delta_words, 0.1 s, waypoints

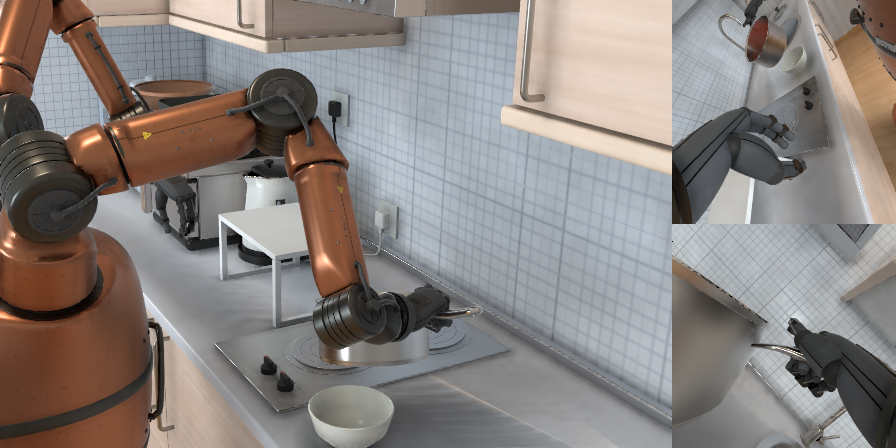R 150 554 1149, 37 82 44, 62 -57 54, 0, tips 45 84 65, 18 33 56, 4 34 52, -11 35 46. L -295 548 1570, 0 100 0, -86 0 51, 24, tips 13 -21 104, 20 -58 105, 5 -57 105, -8 -34 55. Camera 776, 0 32 95, 100 -1 0

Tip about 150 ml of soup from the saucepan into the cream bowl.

R right 3 up 7 near 26 tipaway 0t501500500i501504495m501503496r500501498 L right 0 tipaway 0 open 1t500500500i500499500m500500500r500500499
